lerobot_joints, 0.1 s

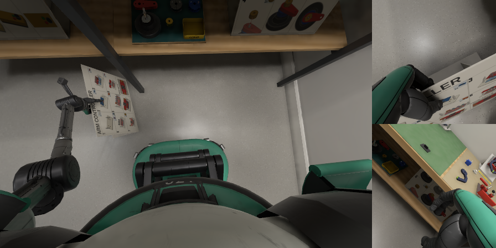R joints 104 132 -49 122 124 -72 -13, 384 -459 873, 0 0 -100, 98 18 0, 51, tips 15 14 124, 24 80 125, 7 80 125, -10 40 66, -21 39 59. L joints 31 21 8 54 16 -48 91, 498 450 219, 34 -43 -84, 15 -85 50, 0, tips 16 -37 124, 26 -49 125, 5 -50 125, -12 -51 121, -26 -49 109. Torso joints 16. Base. Head -6 56. Camera 261 -7 961, 8 -6 -99, -9 -99 5
{"right_j1.pos": 103.6, "right_j2.pos": 132.5, "right_j3.pos": -48.8, "right_j4.pos": 121.6, "right_j5.pos": 123.8, "right_j6.pos": -72.3, "right_j7.pos": -13.1, "right_grip.pos": 53, "right_thumb_x.pos": 14.5, "right_thumb_y.pos": 14.0, "right_thumb_z.pos": 124.5, "right_index_x.pos": 23.8, "right_index_y.pos": 80.1, "right_index_z.pos": 125.1, "right_middle_x.pos": 6.7, "right_middle_y.pos": 79.7, "right_middle_z.pos": 125.2, "right_ring_x.pos": -9.6, "right_ring_y.pos": 40.3, "right_ring_z.pos": 65.8, "right_little_x.pos": -20.9, "right_little_y.pos": 39.4, "right_little_z.pos": 59.5, "left_j1.pos": 30.7, "left_j2.pos": 20.9, "left_j3.pos": 8.3, "left_j4.pos": 54.3, "left_j5.pos": 16.3, "left_j6.pos": -47.8, "left_j7.pos": 91.1, "left_grip.pos": 0, "left_thumb_x.pos": 16.3, "left_thumb_y.pos": -37.2, "left_thumb_z.pos": 124.3, "left_index_x.pos": 26.0, "left_index_y.pos": -49.4, "left_index_z.pos": 125.2, "left_middle_x.pos": 4.9, "left_middle_y.pos": -50.2, "left_middle_z.pos": 125.1, "left_ring_x.pos": -12.2, "left_ring_y.pos": -50.7, "left_ring_z.pos": 120.6, "left_little_x.pos": -26.4, "left_little_y.pos": -49.4, "left_little_z.pos": 109.5, "t1.pos": 16.1, "forward.pos": 0.0, "left.pos": 0.0, "turn_left.pos": 0.0, "pan.pos": -5.8, "tilt.pos": 55.6}

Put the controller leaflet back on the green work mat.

{"right_j1.pos": 103.7, "right_j2.pos": 132.5, "right_j3.pos": -48.8, "right_j4.pos": 121.6, "right_j5.pos": 123.8, "right_j6.pos": -72.3, "right_j7.pos": -13.1, "right_grip.pos": 53, "right_thumb_x.pos": 14.2, "right_thumb_y.pos": 14.4, "right_thumb_z.pos": 124.1, "right_index_x.pos": 23.7, "right_index_y.pos": 80.8, "right_index_z.pos": 125.2, "right_middle_x.pos": 6.6, "right_middle_y.pos": 80.1, "right_middle_z.pos": 125.0, "right_ring_x.pos": -9.6, "right_ring_y.pos": 40.3, "right_ring_z.pos": 65.1, "right_little_x.pos": -21.5, "right_little_y.pos": 39.5, "right_little_z.pos": 58.9, "left_j1.pos": 28.0, "left_j2.pos": 22.4, "left_j3.pos": 7.6, "left_j4.pos": 59.2, "left_j5.pos": 17.8, "left_j6.pos": -50.2, "left_j7.pos": 92.7, "left_grip.pos": 0, "left_thumb_x.pos": 18.2, "left_thumb_y.pos": -62.3, "left_thumb_z.pos": 113.6, "left_index_x.pos": 19.3, "left_index_y.pos": -34.9, "left_index_z.pos": 117.9, "left_middle_x.pos": 4.9, "left_middle_y.pos": -45.1, "left_middle_z.pos": 122.5, "left_ring_x.pos": -12.0, "left_ring_y.pos": -49.4, "left_ring_z.pos": 119.9, "left_little_x.pos": -25.9, "left_little_y.pos": -47.6, "left_little_z.pos": 108.5, "t1.pos": 16.1, "forward.pos": 0.0, "left.pos": 0.1, "turn_left.pos": 0.0, "pan.pos": -5.8, "tilt.pos": 55.6}
